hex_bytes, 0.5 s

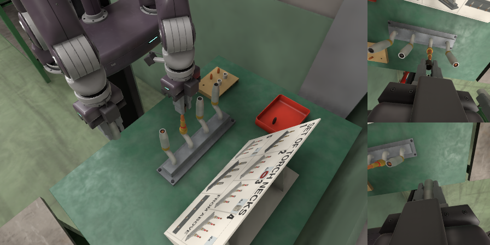R -200 480 342, 0 100 0, -67 0 -74, 25. L -25 505 434, 0 100 0, -68 0 -74, 17. Base. Camera 1581, -4 80 60, 100 5 0

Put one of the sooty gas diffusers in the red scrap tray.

8067FE802800800800DB2A333CD7687EE7F3801E64800800800
